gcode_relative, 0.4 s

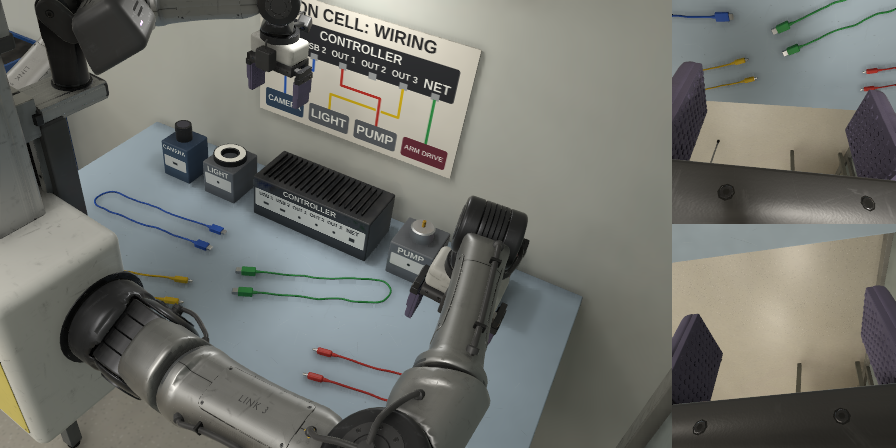R 325 -514 316, 0 9 -100, 11 -99 -9, 94. L 564 -17 388, 0 0 -100, 0 -100 0, 94. Base. Camera -266 -672 968, 65 39 -65, 57 -82 8

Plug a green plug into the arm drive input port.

T1 G91 G1 X22.4 Y24.2 Z-68.2 A6.0 B-1.6 C14.3 S94.0
